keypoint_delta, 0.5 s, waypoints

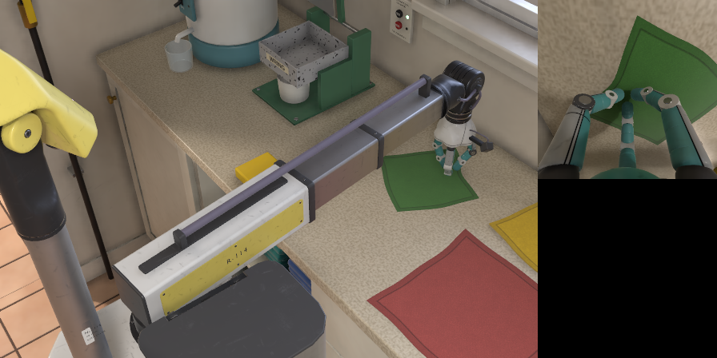R 358 1187 1314, 0 100 0, -99 0 -14, 12, tips 0 -14 146, 12 7 146, -12 7 146. Camera 2114, -4 67 74, 100 6 0

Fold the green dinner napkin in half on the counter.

R536500504541500506459500495t500478500i519511500m481511500
